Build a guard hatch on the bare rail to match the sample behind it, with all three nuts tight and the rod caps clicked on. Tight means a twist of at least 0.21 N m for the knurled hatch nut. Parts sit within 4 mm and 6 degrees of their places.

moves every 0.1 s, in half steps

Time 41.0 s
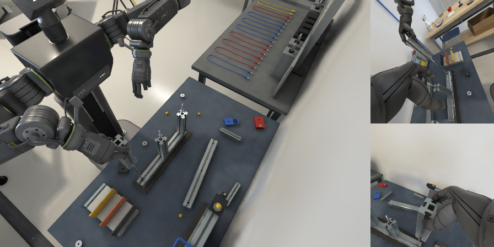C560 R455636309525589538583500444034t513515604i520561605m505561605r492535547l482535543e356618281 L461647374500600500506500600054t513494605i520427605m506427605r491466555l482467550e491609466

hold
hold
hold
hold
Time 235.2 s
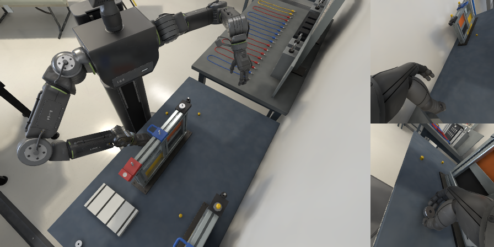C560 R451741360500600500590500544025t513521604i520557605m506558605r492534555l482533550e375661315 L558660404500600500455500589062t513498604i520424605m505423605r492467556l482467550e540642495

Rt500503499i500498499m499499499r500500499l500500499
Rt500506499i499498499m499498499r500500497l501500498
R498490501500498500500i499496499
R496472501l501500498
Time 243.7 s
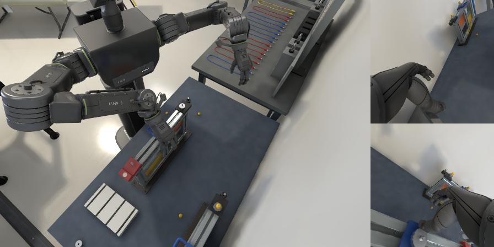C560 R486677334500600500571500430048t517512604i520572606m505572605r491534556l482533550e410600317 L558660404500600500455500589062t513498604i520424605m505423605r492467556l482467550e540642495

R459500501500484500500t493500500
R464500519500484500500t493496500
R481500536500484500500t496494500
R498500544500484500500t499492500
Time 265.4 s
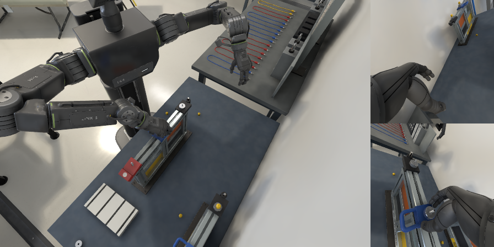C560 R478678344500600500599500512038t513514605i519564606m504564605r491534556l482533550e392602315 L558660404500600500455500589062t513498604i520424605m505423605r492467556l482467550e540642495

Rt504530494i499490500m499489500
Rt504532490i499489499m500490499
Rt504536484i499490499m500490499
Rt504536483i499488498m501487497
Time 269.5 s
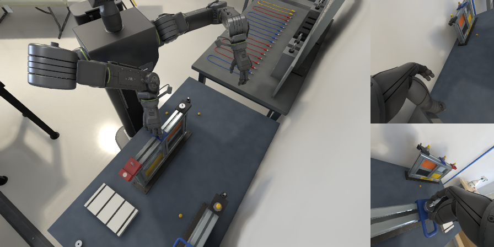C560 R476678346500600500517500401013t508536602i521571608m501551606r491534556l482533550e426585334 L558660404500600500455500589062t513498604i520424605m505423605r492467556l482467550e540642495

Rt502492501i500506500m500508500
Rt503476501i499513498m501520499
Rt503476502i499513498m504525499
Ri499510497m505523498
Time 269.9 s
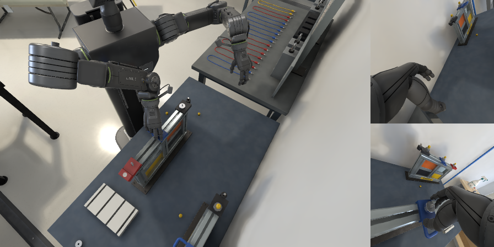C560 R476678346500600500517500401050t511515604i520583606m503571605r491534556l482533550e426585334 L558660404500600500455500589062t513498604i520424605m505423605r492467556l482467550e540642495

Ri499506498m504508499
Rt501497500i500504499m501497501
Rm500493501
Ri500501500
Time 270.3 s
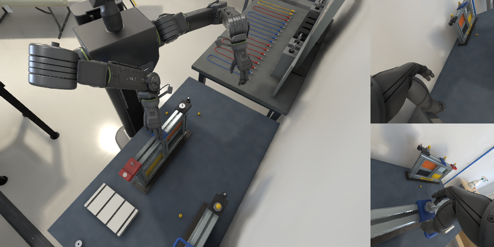C560 R476677346500600500517500401058t512510604i520589604m505572605r491534556l482533550e426585334 L558660404500600500455500589062t513498604i520424605m505423605r492467556l482467550e540642495

Rt500499500i500499500m500497500
Ri500498501
Ri500497501
Ri500496500
Ri500495500
Ri500496500
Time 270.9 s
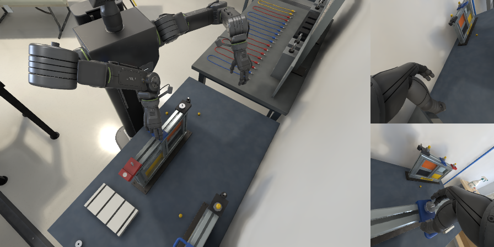C560 R476678346500600500517500401053t512509605i520580605m505570605r491534556l482533550e426585334 L558660404500600500455500589062t513498604i520424605m505423605r492467556l482467550e540642495

Ri500496500
Ri500496500
Ri500495500
Ri500496500
Ri500496500
Ri500496500
Ri500495500
Ri500495500
R498496501
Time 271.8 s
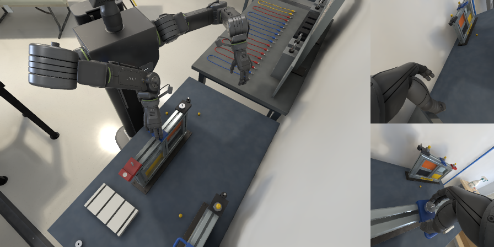C560 R476678346500600500517500401049t512509605i520571605m505570605r491534556l482533550e426585334 L558660404500600500455500589062t513498604i520424605m505423605r492467556l482467550e540642495

R498482501
R498464499e480478510
R495444495e466458526
R494434493e459452532
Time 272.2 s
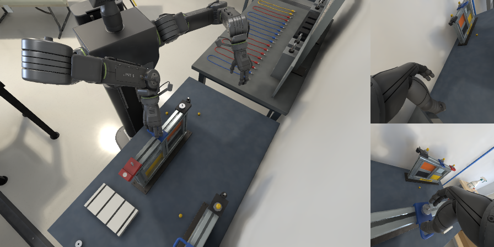C560 R476674346500600500517500401048t512509605i520570605m505570605r491534556l482533550e423581336 L558660404500600500455500589062t513498604i520424605m505423605r492467556l482467550e540642495

R496436499e462462527
R497446505
R500468506
hold
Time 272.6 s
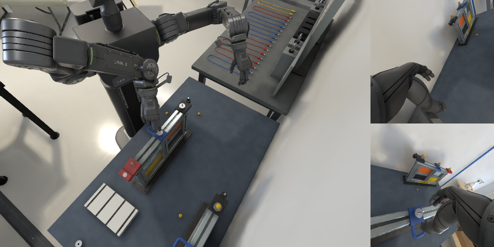C560 R476662346500600500517500401048t512509605i520570605m505570605r491534556l482533550e417576340 L558660404500600500455500589062t513498604i520424605m505423605r492467556l482467550e540642495

R498496501
hold
hold
hold
B500494505
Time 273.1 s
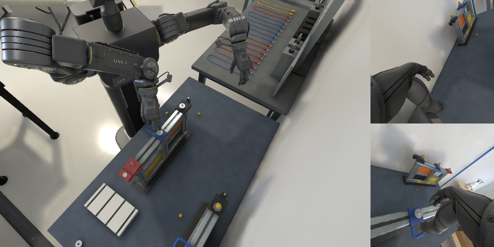C560 R476662346500600500517500401048t512509605i520570605m505570605r491534556l482533550e416576340 L558660404500600500455500589062t513498604i520424605m505423605r492467556l482467550e540642495

B500482513
B500469523
B501459531
B501450538
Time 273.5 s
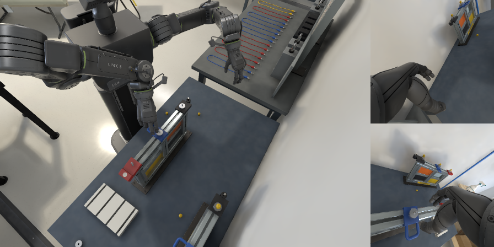C560 R472662342500600500523500403048t512509605i520570605m505570605r491534556l482533550e412576332 L550660405500600500450500586062t513498604i520424605m505423605r492467556l482467550e527641494

B502442543
B502438546
B502437548
B502437547
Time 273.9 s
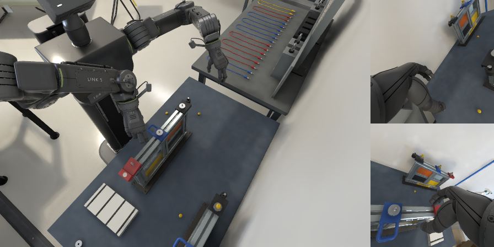C560 R463662332500600500536500407048t512509605i520570605m505570605r491534556l482533550e406576314 L532660405500600500438500579062t513498604i520424605m505423605r492467556l482467550e497642491

B502440545
B501446540
B501455534
B501465526
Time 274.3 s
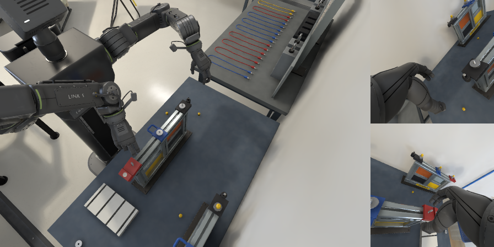C560 R457662322500600500548500412048t512509605i520570605m505570605r491534556l482533550e403576297 L515659402500600500429500570062t513498604i520424605m505423605r492467556l482467550e470642484

B500477518
B500489508
hold
hold
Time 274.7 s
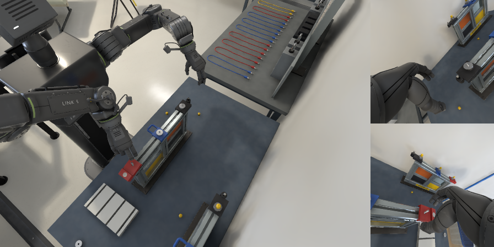C560 R455662319500600500550500414048t512509605i520570605m505570605r491534556l482533550e402576293 L512660402500600500427500568062t513498604i520424605m505423605r492467556l482467550e464642481

hold
hold
hold
hold
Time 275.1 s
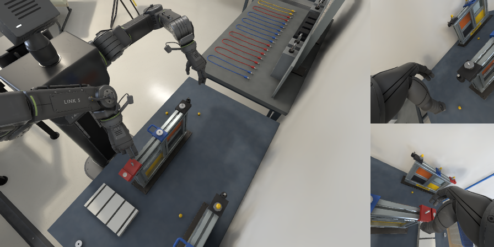C560 R456662319500600500550500414048t512509605i520570605m505570605r491534556l482533550e402576293 L512660402500600500427500568062t513498604i520424605m505423605r492467556l482467550e464642481

hold
hold
R494500477502490501500e479498483
R487504446505478503500t501510500i500495500m500495500r500500499l500500499e453504453
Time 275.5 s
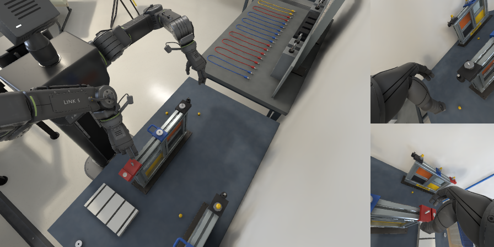C560 R456662319500600500552500414048t512509605i520570605m505570605r491534556l482533550e401576292 L512660402500600500427500568062t513498604i520424605m505423605r492467556l482467550e464642481

R474512408507462504500t500502500i500498500m500498500r501500500l501500500e418524409
R463522382508450506500t501509499i500495499m500495499r500500499e387564365
R447538371506440507500t500498500i500500499m500500501r500500501l500500501e361618338
R435552373504434505500i500501500m500500501e339668342
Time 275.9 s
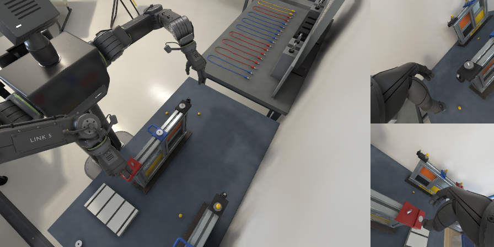C560 R450666300495600505574507433037t513516604i520565605m505565605r492534555l482533550e382586270 L512660402500600500427500568062t513498604i520424605m505423605r492467556l482467550e464642481

R427568381503434503500i500502501m500501501e324696375
R419578390501436502500e319702426
R414586400498440501500e320690474
R411592406498442499500e339660512
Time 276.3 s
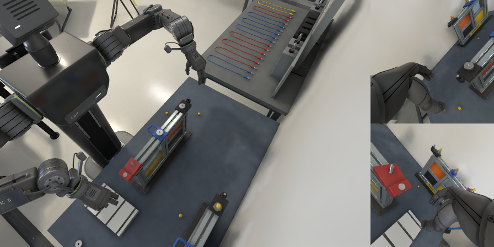C560 R437679280492600504594509468042t513512605i520567606m505566606r492534556l482533550e350621253 L512660402500600500427500568062t513498604i520424605m505423605r492467556l482467550e464642481

R411598411497446497500
R410604415496448495500
R411606421496450495500r500500499
R413610427498450494500
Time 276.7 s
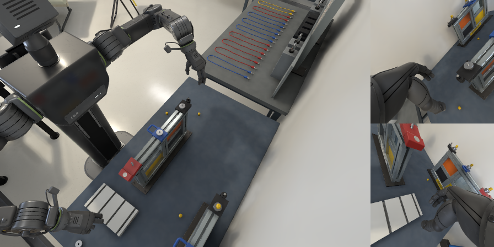C560 R421698264494600501600506501042t513512605i520567606m505566606r492534556l482533550e327638261 L512660402500600500427500568062t513498604i520424605m505423605r492467556l482467550e464642481

R414612431498452494500e464508520
R415612435498452494500e490498507
R416612438498456494500e510496491
R424608443500460494500e528498480
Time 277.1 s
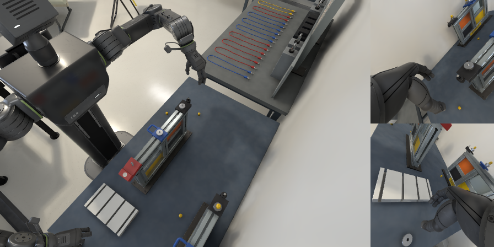C560 R406719252497600500595503530042t513512605i520567606m505566606r492534555l482533550e324639263 L512660402500600500427500568062t513498604i520424605m505423605r492467556l482467550e464642481

R439592455498468494500
R460570470499478496500
R479540485498488499500
hold
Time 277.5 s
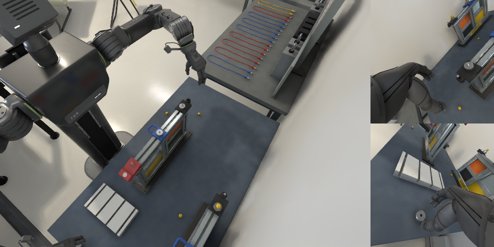C560 R397733245500600500590500544042t513512605i520567606m505566606r492534555l482533550e330640260 L512660402500600500427500568062t513498604i520424605m505423605r492467556l482467550e464642481

hold
hold
hold
hold
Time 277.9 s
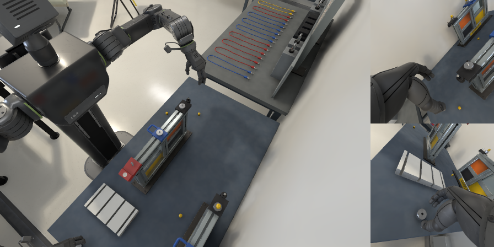C560 R397733245500600500589500545042t513512605i520567606m505566606r492534555l482533550e330640260 L512660402500600500427500568062t513498604i520424605m505423605r492467556l482467550e464642481

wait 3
R501500504
hold
R499500504
hold
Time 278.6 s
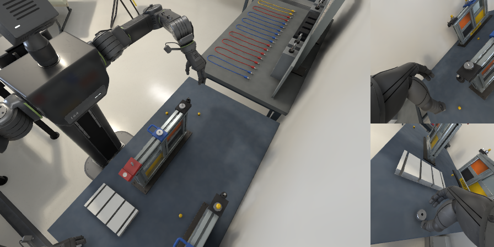C560 R398733245500600500589500545042t513512605i520567606m505566606r492534555l482533550e330640260 L512660402500600500427500568062t513498604i520424605m505423605r492467556l482467550e464642481

R499498502
hold
R501500502
R499514502502500499500
R497528505
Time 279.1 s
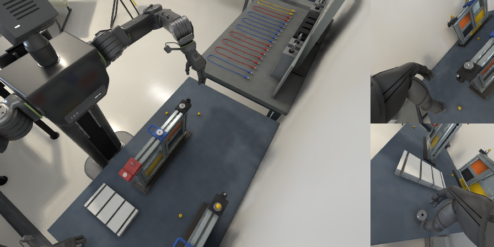C560 R398734246500600500590500545042t513512605i520567606m505566606r492534555l482533550e331640259 L512660402500600500427500568062t513498604i520424605m505423605r492467556l482467550e464642481

R497540503
R497542503e526516490
R496530501e515514496
hold
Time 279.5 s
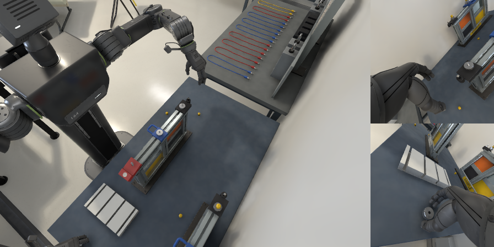C560 R397741246500600501589500545042t513512605i520567606m505566606r492534555l482533550e335642257 L512660402500600500427500568062t513498604i520424605m505423605r492467556l482467550e464642481

hold
hold
hold
Rt500503500i500497500m500496500
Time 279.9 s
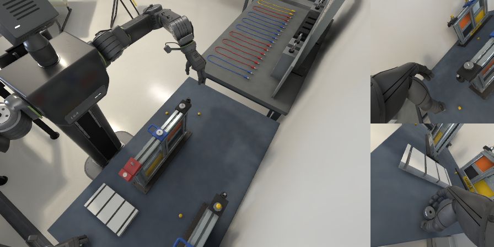C560 R397741246500600500589500545042t513512605i520567606m505566606r492534555l482533550e335642257 L512660402500600500427500568062t513498604i520424605m505423605r492467556l482467550e464642481

Rt500509500i500491500m500491500
Rt500512500i500488500m500487500
Rt500502499i500498499m500498499
Rt500507498i500496499m500496498r500500499l501500498
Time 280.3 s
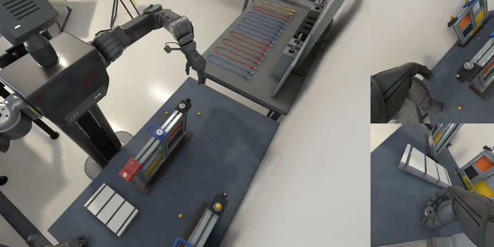C560 R397741246500600500589500545025t513520605i520557606m505557606r492534555l482533550e335642257 L512660402500600500427500568062t513498604i520424605m505423605r492467556l482467550e464642481

Rt500507498m500497498r500500497
R501496502
R501482502m500496499l500500498
R504462505i499498500m500495499r500500498l500500498
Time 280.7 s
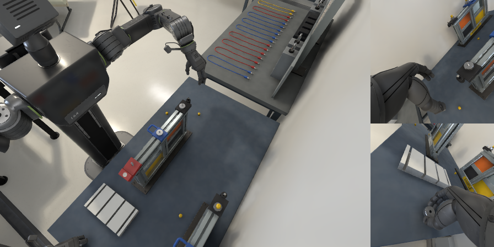C560 R397740246500600500590500545023t513522604i520557605m506558605r492534553l482533548e335642258 L512660402500600500427500568062t513498604i520424605m505423605r492467556l482467550e464642481

R516438518499502498500r500500498
R533418536500506500500i499497499r500500498l501500498
R550404552500508500500
R561398562500510500500
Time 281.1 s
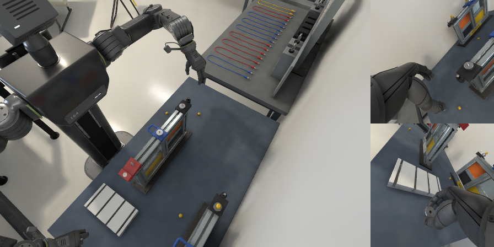C560 R404725253500600500591500541023t513522604i519556605m506557605r492533550l483533546e328639261 L512660402500600500427500568062t513498604i520424605m505423605r492467556l482467550e464642481

R569396568502510499500t500506499i500498500r500501498l500501499
R570396572502510499500
R570396572502508499500
R568396572500506500500
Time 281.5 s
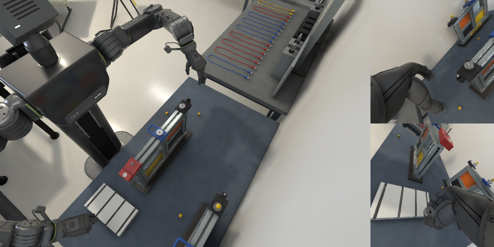C560 R417706265500600500593500536023t513522604i520556605m506557605r492534549l482534545e326637262 L512660402500600500427500568062t513498604i520424605m505423605r492467556l482467550e464642481

R566394571r499501499l500501499
R563390569
R560386566501496498500
R556386567501492498500
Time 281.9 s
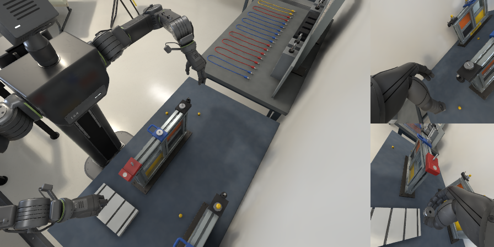C560 R428686277500600500593500537023t513522604i520556605m506557605r491535548l482535544e333636258 L512660402500600500427500568062t513498604i520424605m505423605r492467556l482467550e464642481

R557390571502488499500e573476471
R561398576502488499500e591468470
R568412587502488499500
R575432595502490499500
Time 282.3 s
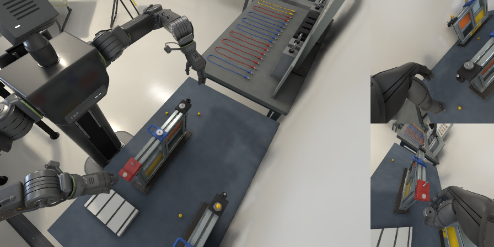C560 R439670290500600500590500543023t513522604i520556605m506557605r491535548l482535544e349631252 L512660402500600500427500568062t513498604i520424605m505423605r492467556l482467550e464642481

R578458599
R575480595
R559502577e605482504
R540516555e572492505
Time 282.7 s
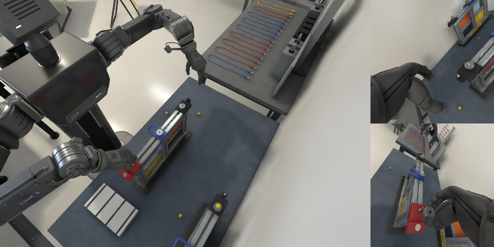C560 R453665308499600500589500545023t513522604i520556605m506557605r491535548l482535544e372626251 L512660402500600500427500568062t513498604i520424605m505423605r492467556l482467550e464642481

R520516528e538500504
R505510511e515502502
hold
hold
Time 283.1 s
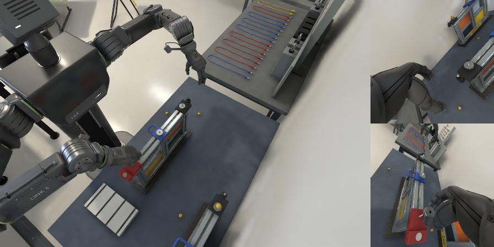C560 R455667310500600501589500545023t513522604i520556605m506557605r491535548l482535544e377626251 L512660402500600500427500568062t513498604i520424605m505423605r492467556l482467550e464642481

Rt501505499i500499500
Rt501504499m499497499r500500501
Rl500499501
Rt500504499
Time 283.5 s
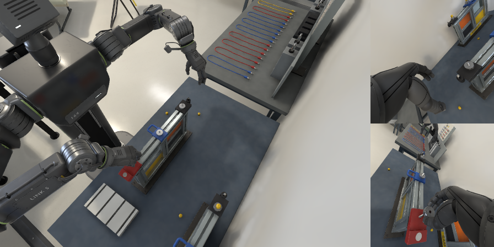C560 R455667310500600501589499545023t513521604i520557605m505557605r491535549l482534544e376626251 L512660402500600500427500568062t513498604i520424605m505423605r492467556l482467550e464642481

Rm500497499r500500501
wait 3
R498498499
R497498497
hold
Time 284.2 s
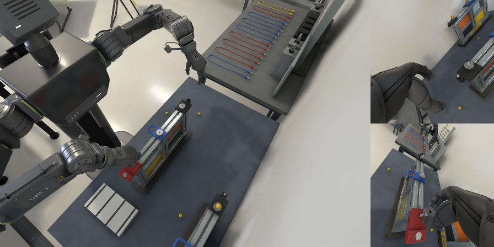C560 R455667310500600501589499545023t513521604i520557605m505557605r491535550l482534545e376626251 L512660402500600500427500568062t513498604i520424605m505423605r492467556l482467550e464642481

hold
R496500499
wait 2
R501502502502500501500t499504499
R502506501504500501500
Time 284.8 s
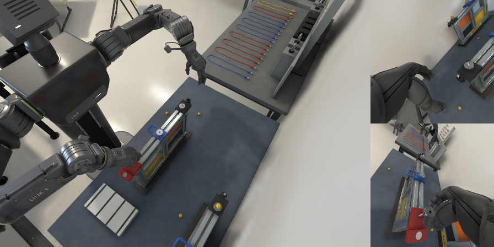C560 R455668310500600502589499545023t513521604i520557605m505557605r491535550l482534545e376626251 L512660402500600500427500568062t513498604i520424605m505423605r492467556l482467550e464642481

R502508501504500501500
R500508500
R498508501
R496510501
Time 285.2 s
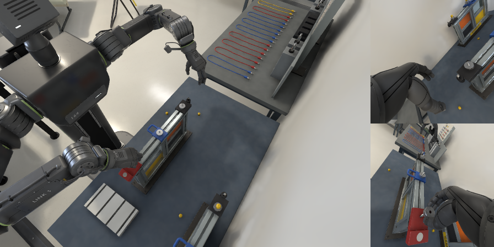C560 R456669310499600503589499545023t513521604i520556605m505557605r491535550l482534545e376627251 L512660402500600500427500568062t513498604i520424605m505423605r492467556l482467550e464642481

R496510501
R498510501
hold
hold
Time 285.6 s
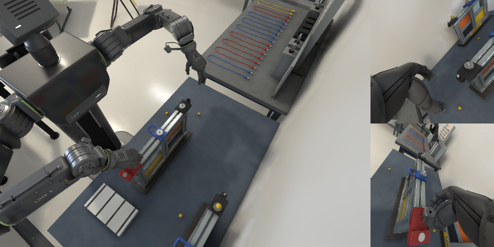C560 R456671310499600503589499545023t513521604i520557605m505557605r491535550l482534545e376628251 L512660402500600500427500568062t513498604i520424605m505423605r492467556l482467550e464642481

hold
hold
hold
R496508501t500507499i500498499m500496499
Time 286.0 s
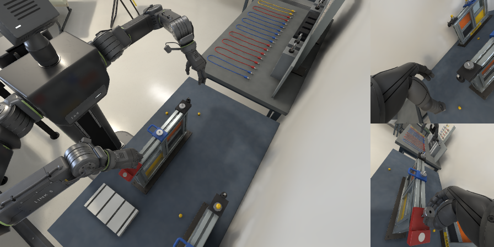C560 R456671310500600503589499545023t513521604i520556605m505557605r491535550l482534545e377628251 L512660402500600500427500568062t513498604i520424605m505423605r492467556l482467550e464642481

R496516499i500497499r500501499l501501499
R498524499t500508499m500495499r500501498
R498524499500502500500i499497499m500494498
R498522501500512500500l500500499
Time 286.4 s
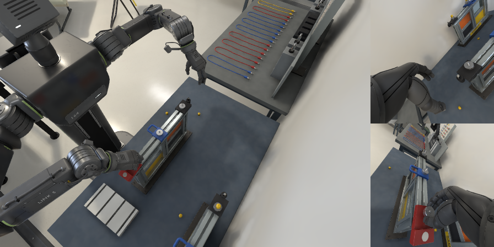C560 R456675310499600503590499544022t513522604i520556605m505557605r491536548l482535544e377630251 L512660402500600500427500568062t513498604i520424605m505423605r492467556l482467550e464642481

R498514501500526500500
R496508501500556500500
R498504499500586500500
R498502499500608500500t501509498i500496499e560478514
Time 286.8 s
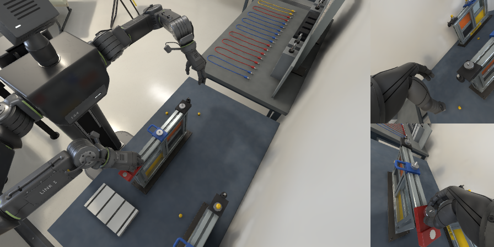C560 R455677310500600503600500508022t512522604i520556605m505557605r492536548l482535543e379630251 L512660402500600500427500568062t513498604i520424605m505423605r492467556l482467550e464642481

R498502501501616498500t501510497i499495499m500493498r500501499e584442526
R498502501499612498500e600404545
R498502501499600498500t501511497e597374564
R498500499498566499500e568398556
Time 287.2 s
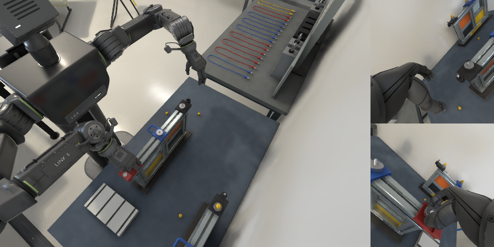C560 R456677310503600503584499445021t511522604i520556605m505556605r492536547l482535543e394616258 L512660402500600500427500568062t513498604i520424605m505423605r492467556l482467550e464642481

R497500497498534501500t503511498l500501499
hold
hold
hold
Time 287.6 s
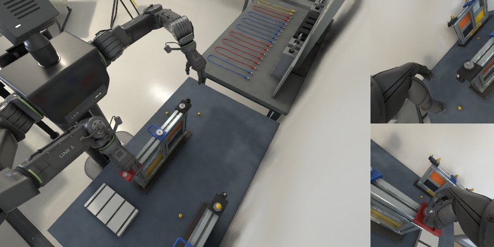C560 R456677310503600503579499438021t513522604i520556605m505556605r492537547l481536542e398609262 L512660402500600500427500568062t513498604i520424605m505423605r492467556l482467550e464642481

Rt501509498i500497499m500495498
Rt500503500i500499500m500499500
Rt499500500i500501500m500501500
Rt500499500i500502500m500502500
Rt500498500i500502500m500502500
Rt500498500i500503500m500503500
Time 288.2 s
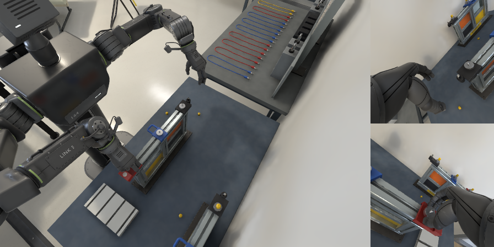C560 R456677310503600502578499438025t512520605i520557605m505558605r492537547l481536542e398609262 L512660402500600500427500568062t513498604i520424605m505423605r492467556l482467550e464642481

Rt500494499i500506500m500506500r500499501l500499501
Rt500490500i500512501m500511500r500500503l500498502
Rt500488500i500513501m500513500r500499504l501498505
Ri500509500r500497504l501499503
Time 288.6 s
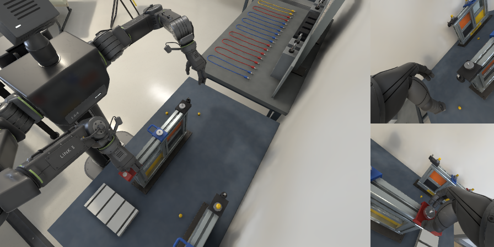C560 R456677310503600502578499438045t512511605i520568606m505568605r492536549l481534545e398609262 L512660402500600500427500568062t513498604i520424605m505423605r492467556l482467550e464642481

Rr500498505l501498503
Rr500500503l501499502
Ri500501500r500501503
Rr500500502l500500501
